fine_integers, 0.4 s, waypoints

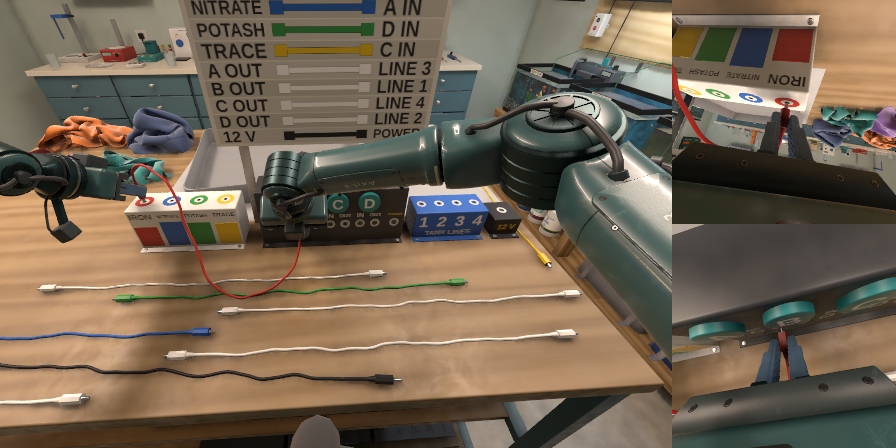R 580 43 910, 50 0 -87, 0 -100 0, 12. L 634 365 983, 74 -20 -64, 26 97 0, 12. Base. Camera 115 -5 1297, 78 -4 -62, -6 -100 0
57973,4297,90984,30318,-24,8120,1210,63447,36520,98286,2973,22498,-1396,1209,0,0,0

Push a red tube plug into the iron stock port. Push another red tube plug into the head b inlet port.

59451,4357,90971,30312,-13,8131,0,63477,36405,96439,2978,22494,-1402,0,-14,25,0
